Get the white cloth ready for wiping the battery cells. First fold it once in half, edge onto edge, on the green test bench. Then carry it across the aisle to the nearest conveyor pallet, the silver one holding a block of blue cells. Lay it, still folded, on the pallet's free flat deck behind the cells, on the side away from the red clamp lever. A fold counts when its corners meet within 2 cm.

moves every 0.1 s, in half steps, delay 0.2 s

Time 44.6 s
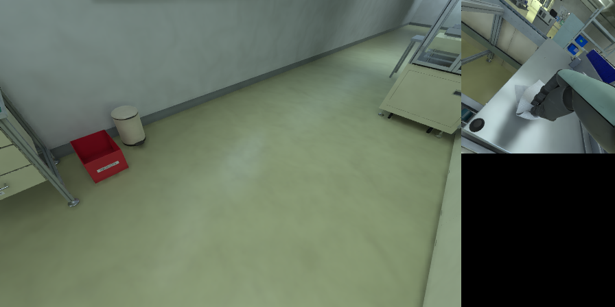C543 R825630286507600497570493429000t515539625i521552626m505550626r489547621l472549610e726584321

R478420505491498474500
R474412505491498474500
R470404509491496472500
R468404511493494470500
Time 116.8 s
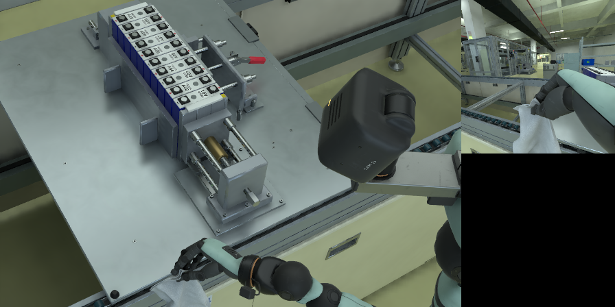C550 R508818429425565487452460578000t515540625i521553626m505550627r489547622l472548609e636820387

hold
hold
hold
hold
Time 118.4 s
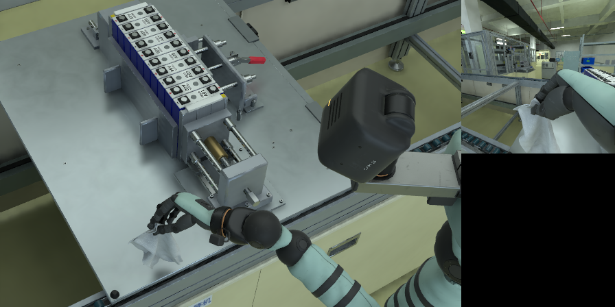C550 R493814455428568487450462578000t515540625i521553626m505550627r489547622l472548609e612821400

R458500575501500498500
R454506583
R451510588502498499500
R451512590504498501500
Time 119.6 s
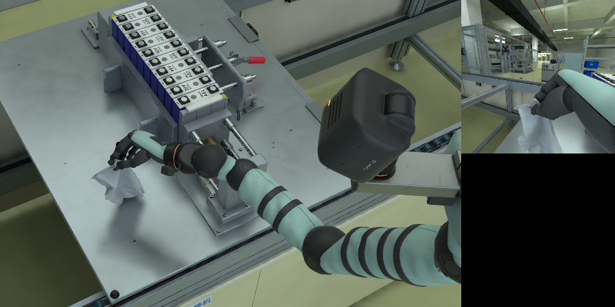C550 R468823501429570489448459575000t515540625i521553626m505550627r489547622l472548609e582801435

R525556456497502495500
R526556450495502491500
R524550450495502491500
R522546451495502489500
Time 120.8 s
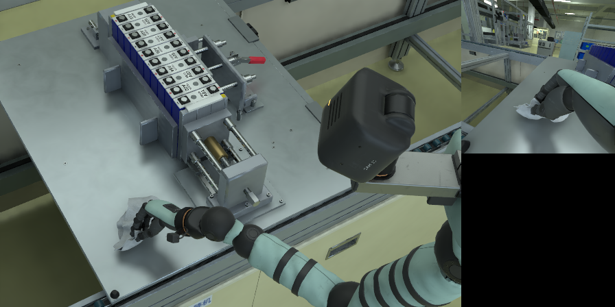C550 R483852472448585487446479581000t515540625i521553626m505550627r489547622l472548609e595815412

R517516462501502487500
R510508477500500492500
hold
R501500502
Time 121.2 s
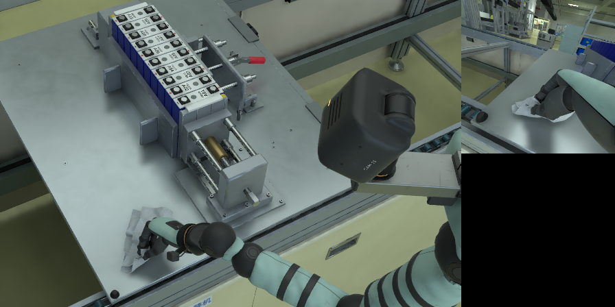C550 R488856462459590488445486582000t515540625i521553626m505550627r489547622l472548609e598817406

hold
hold
hold
R495508505505502488500
R492516508508504477500
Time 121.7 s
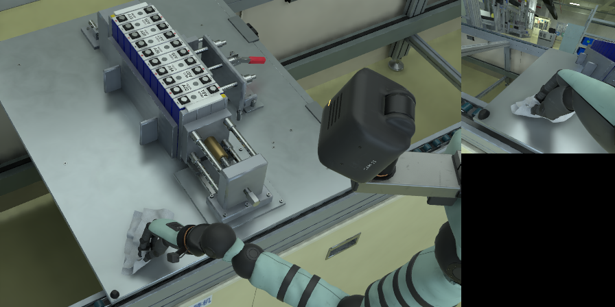C550 R488856462459590488445486582000t515540625i521553626m505550627r489547622l472548609e598818406

R488516507510504475500
R492518508508502475500
R495510503506502484500
R499502502
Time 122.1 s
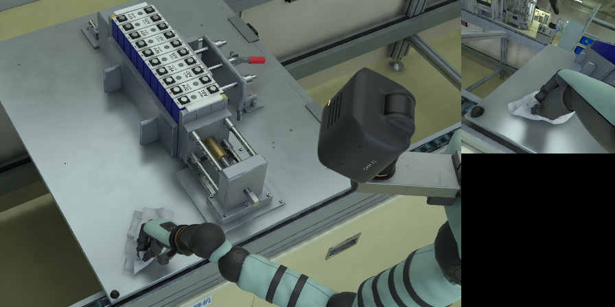C550 R487860464471596493445489583000t515540625i521553626m505550627r489547622l472548609e592816407

hold
hold
hold
hold
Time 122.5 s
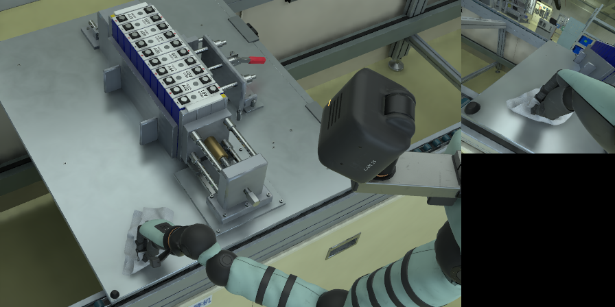C550 R487861464478597496445491583000t515540625i521553626m505550627r489547622l472548609e588814407

Rt501512496i500494498m500496498r500502500l500502501
Rt501500499i500504500m500507499r499511501l499507501
Rt500486499i501515500m500515499r498521500l495522501
Rt500481499i502519499m500518499r498522500l495525500
Rm500514499r499514499l497515499
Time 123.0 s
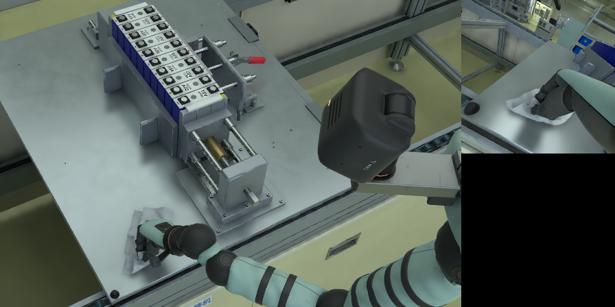C550 R487861464478597496445491583000t515540625i521554626m505551626r489551622l471551610e588814407

Rm500509500l499505499
hold
Rm500502500
hold
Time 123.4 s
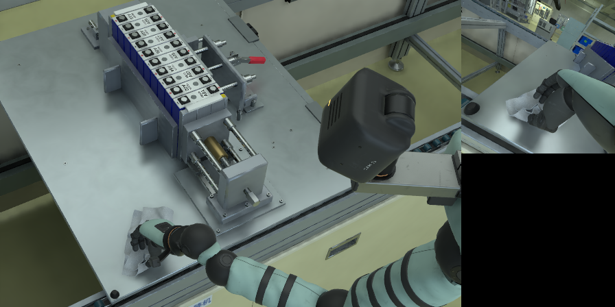C550 R487861464478597496445491583034t515522624i523572625m505570625r487572621l467573609e588814407

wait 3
R500470500503496497500
R502442499507494494500
R502434499507496494500
R508442500507498494500
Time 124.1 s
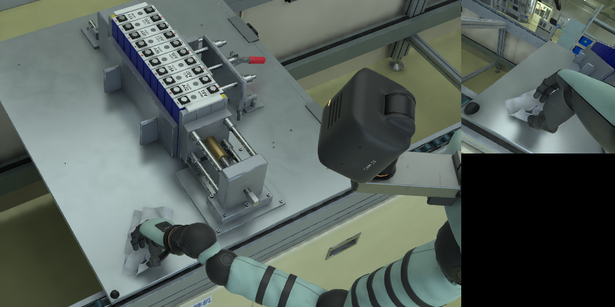C550 R487859464479598497444491582037t515521624i523573625m505572625r487572621l467573609e587814407

R532448502507500494500
R556452502507500494500
R581458499507500496500
R596462501507502496500
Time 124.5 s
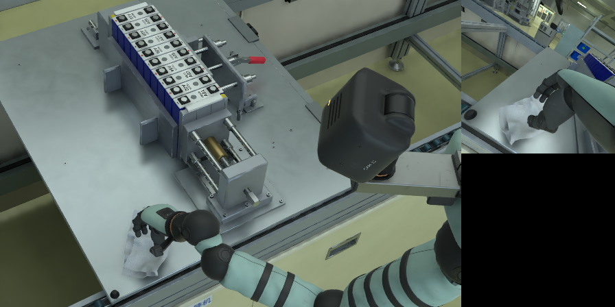C550 R490845465483598502442489581037t515521624i523573625m505572625r487572621l467573609e586813406

R598468503507502494500
R590472503504498493500
R588480505502496493500
R585486506503496495500
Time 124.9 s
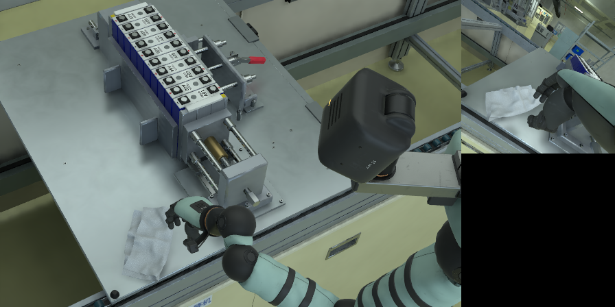C550 R510836465485599507442485580037t515521624i523573625m505572625r487572621l467573609e593817402

R553494504503496495500
hold
hold
R501502502
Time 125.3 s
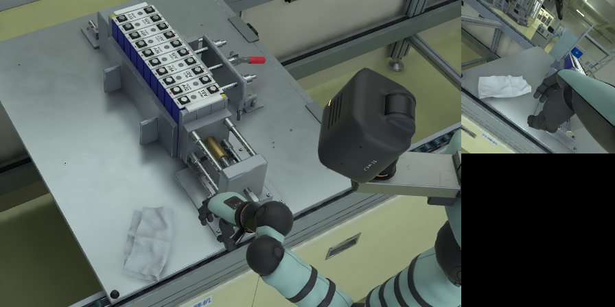C550 R527832465488599509439485578037t515521624i523573625m505572625r487572621l467573609e598818402

hold
R495504505500504500500
R470520529503516495500
R444536554508528492500
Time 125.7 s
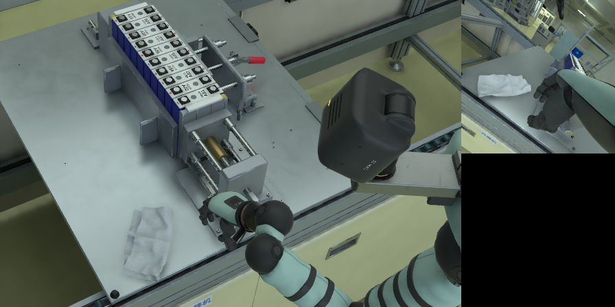C550 R527832466489599509439486578037t515521624i523573625m505572625r487572621l467573609e598818402

R433540566510532491500
R440544564510532489500
R447540558510530489500
R454538552508526490500
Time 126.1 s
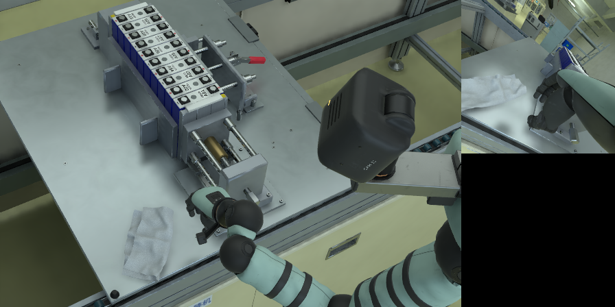C550 R517839476496599514453486587037t515521624i523573625m505572625r487572621l466573609e588814405

R462536545508522490500
R469530539506520490500
R472528534506518490500
R473526532506516490500
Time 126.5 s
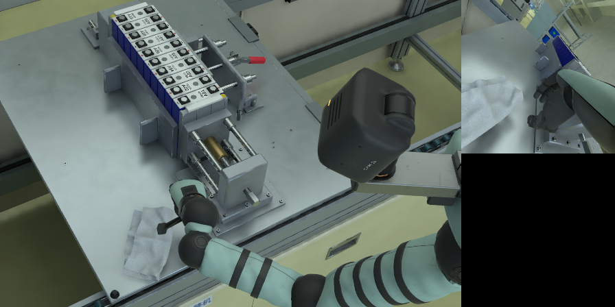C550 R508847487507598519468484594037t515521624i523573625m505572625r487572621l466573609e572806411

R486516518
hold
R504502499
R500500500500500500500
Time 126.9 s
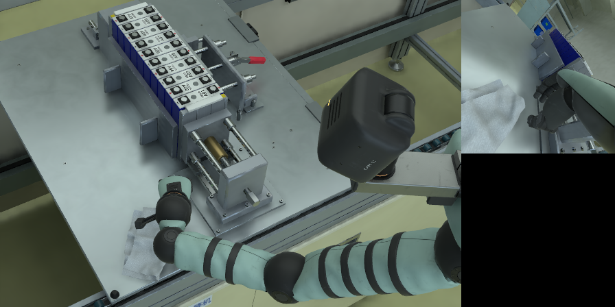C550 R502852495517596521479483596037t515521624i523573625m505572625r487572621l466573609e561796416

hold
R498498494498500501500
R488492462491498498500
R477488430484494496500
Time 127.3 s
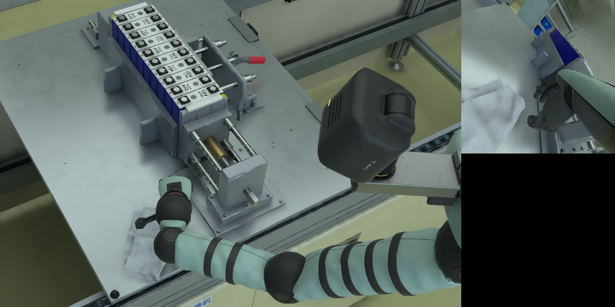C550 R503852495517596521479483596037t515521624i523573625m505572625r487572621l466573609e561796416

R471492417482494494500
R474498418481498493500
R474504418481500491500
R477508423483500490500
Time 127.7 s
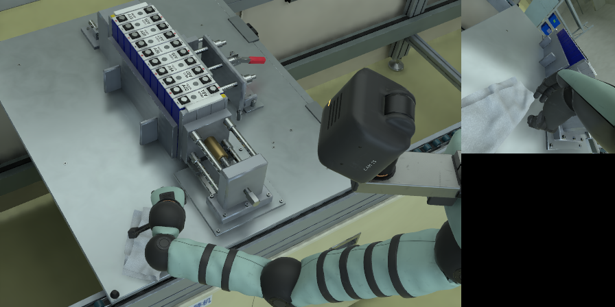C550 R499851481518598512476492597037t515521624i523573625m505572625r487572621l466573609e558794411

R488506456490500492500
R496500486
hold
hold
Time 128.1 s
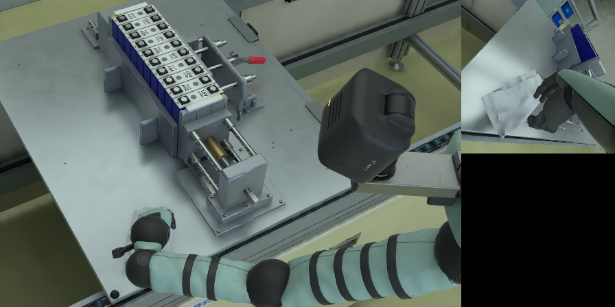C550 R494852466524597502476504597037t515521624i523573625m505572625r487572621l466573609e551788407

R489496528505488509500
R482492557509476518500
R488494570511472520500
R483496569510470520500
